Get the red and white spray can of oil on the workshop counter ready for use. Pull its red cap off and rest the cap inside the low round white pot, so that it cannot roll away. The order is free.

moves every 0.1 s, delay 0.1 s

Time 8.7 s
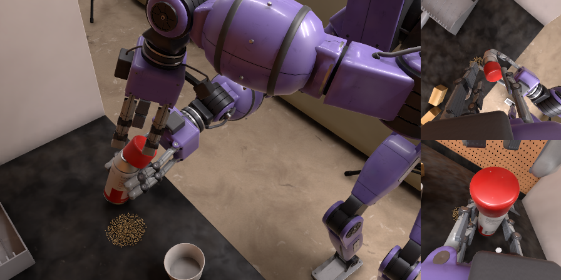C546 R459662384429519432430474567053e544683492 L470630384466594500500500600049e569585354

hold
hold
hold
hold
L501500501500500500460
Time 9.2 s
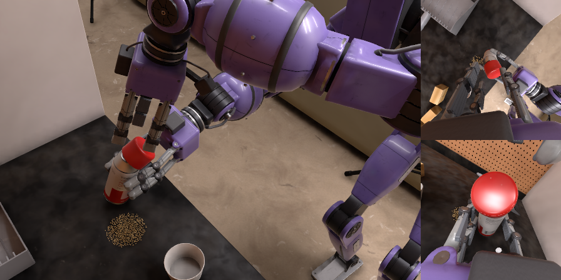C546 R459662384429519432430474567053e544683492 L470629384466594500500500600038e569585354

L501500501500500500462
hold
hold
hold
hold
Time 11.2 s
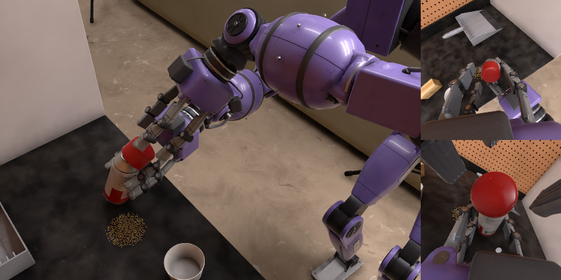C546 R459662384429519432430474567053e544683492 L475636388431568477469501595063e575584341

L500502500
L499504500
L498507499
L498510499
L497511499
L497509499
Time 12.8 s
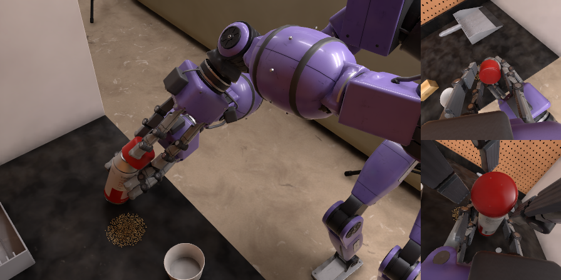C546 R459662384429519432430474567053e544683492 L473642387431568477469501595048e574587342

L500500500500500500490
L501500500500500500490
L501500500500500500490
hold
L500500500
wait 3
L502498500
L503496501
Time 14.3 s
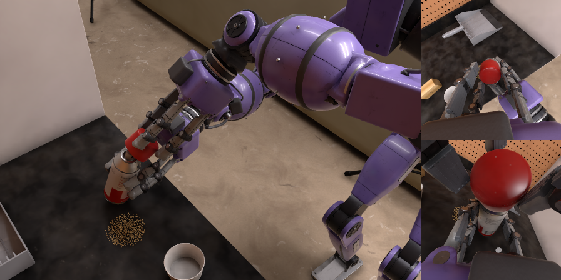C546 R459661384429519432430474567053e544683492 L475635388431568477469501595048e575583341

L501484501
L500487500
L500492499
hold
L500499500
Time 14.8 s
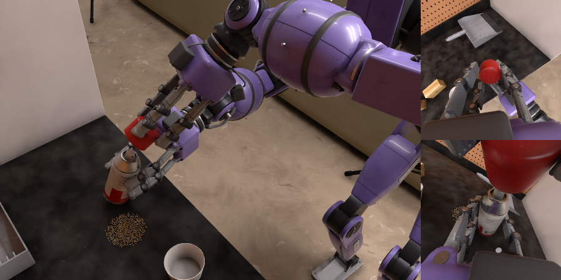C546 R459662384429519432430474567053e544683492 L475629388431568477469501595048e576580341

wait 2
R500500500500500497500 L502500494
R500500500500500494500e490490506 L504500487
R500501500500500490500e482480511 L507499476
R499502500500500486500e477474512 L510499469
R499503500500500484500e475470512 L510501467501500497500
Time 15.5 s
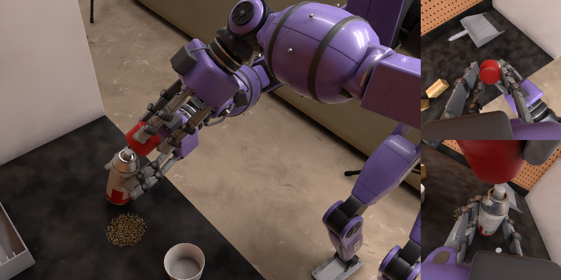C546 R459662384431527433428483567053e537676495 L478629381431568476469501595048e581580334

R500504499500499484500e476469511 L509503470502500495500
R500505500500500488500e483476509 L506505478503500491500
R500506501500500492500e490484506 L505507484503500488500
R499505501 L505508487503500487500
R499504500500500499537 L505508488504500487500
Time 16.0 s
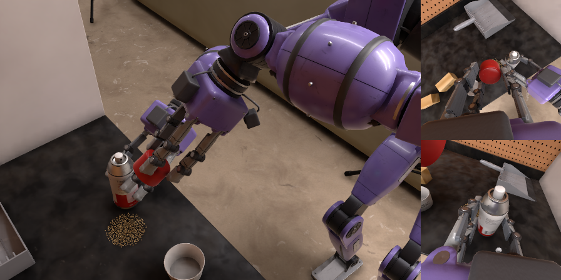C546 R459665384439542433426500567053e529665499 L482632367442579480470501595048e585581328

L505509488505500486500
L504509487504500486500
L504508487504501487500
R501499501 L504508488504501487500
R504496503 L505508488504500487500
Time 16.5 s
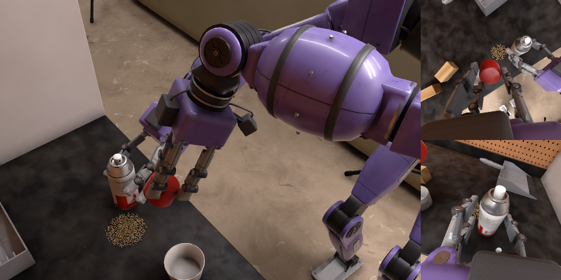C546 R459666384439542433426500567087e529666499 L485636361464593489471501596048e582584331

R507493508 L505508488503500487500
R512487514 L505510487503500487500
R517481519 L505512486503500488500
R521477523 L506516484503500490500
R523476524e510487525 L506519482502500491500
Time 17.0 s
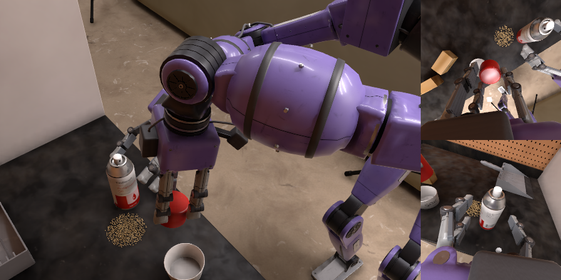C546 R465659391439542433426500567090e532661508 L488642353488599496472500596048e577589336

R522476524e511488523 L507522480502500493500
R520477523e511488521 L506521481502500494500
R516482517e508491516 L505517485501500496500
R510489511 L502511492500500497500
R504495505 L501505496
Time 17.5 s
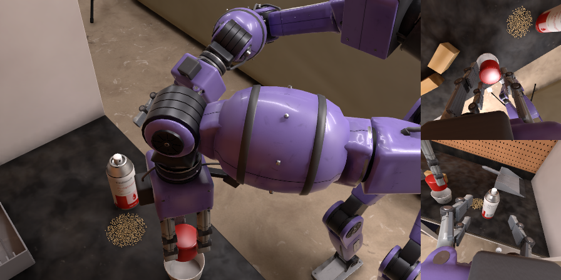C546 R476647403439542433426500567090e537655518 L491653344499600500472500596048e575595337

hold
R500500500
hold
L500501500
L500504499
L500509499
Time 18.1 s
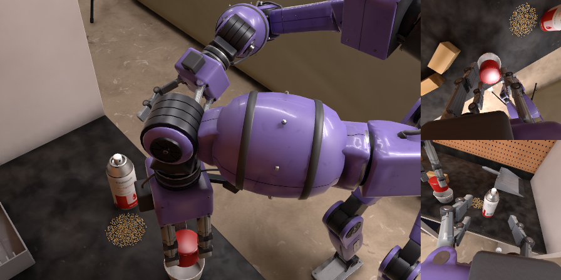C546 R477646403439542433426500567090e537655518 L491654344500600500472500596048e575596337

L499516499
L499521499
L499521499
L500518499
L500512500
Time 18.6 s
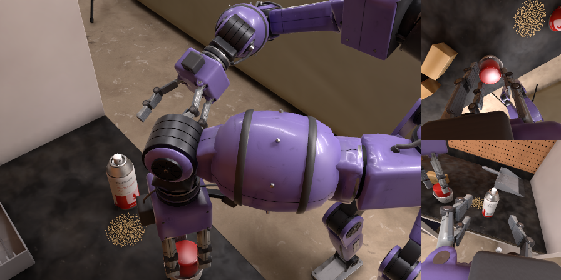C546 R477646403439542433426500567090e537655518 L491663343500600500472500596048e575601336

L500507500
hold
hold
hold
L500500500500500500516
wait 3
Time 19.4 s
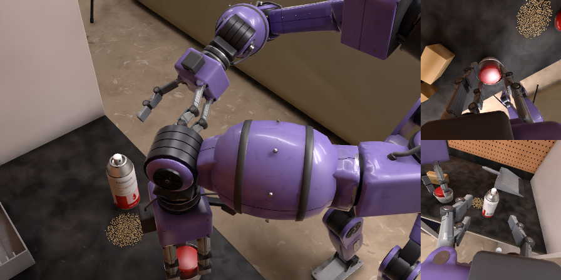C546 R477646403439542433426500567090e537655518 L491666343500600500472500596048e575602336

hold
hold
hold
hold
L500497500
L500491500
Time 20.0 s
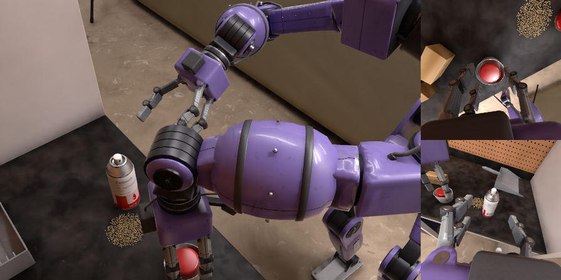C546 R477646403439542433426500567090e537655518 L491666343500600500472500596064e575602336

L500481500
L500470500
L500462500
L500460500
L500466500
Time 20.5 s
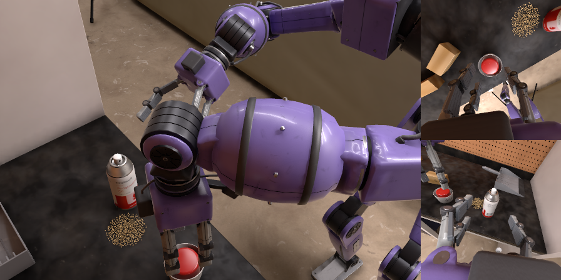C546 R477646403439542433426500567090e537655518 L491651343500600500472500596064e575593337

L500477500
L500488500
hold
hold
hold
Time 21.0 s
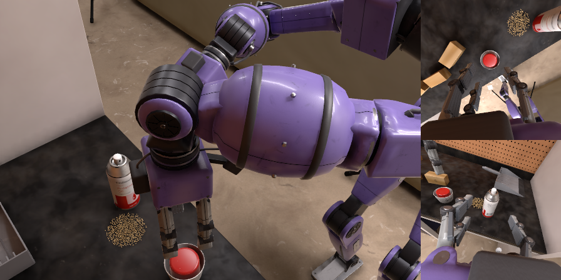C546 R477646403439542433426500567090e537655518 L491642343500600500472500596064e575590339

hold
L500500500
hold
hold
hold
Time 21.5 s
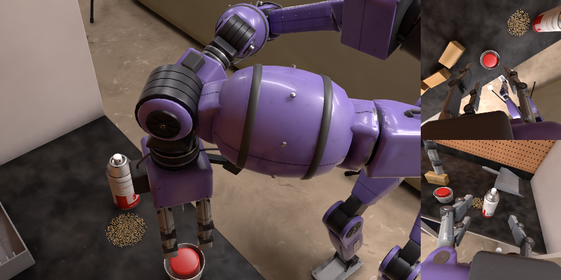C546 R477646403439542433426500567090e537655518 L491642343500600500472500596064e575590339

hold
hold
hold
hold
hold
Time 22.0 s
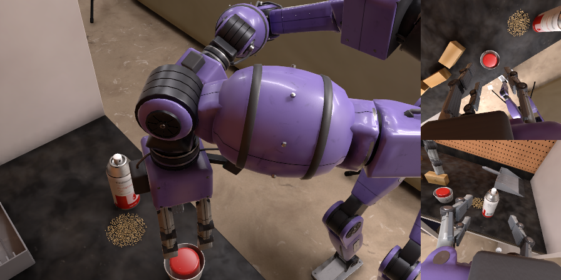C546 R477646403439542433426500567090e537655518 L491642343500600500472500596064e575590339

done
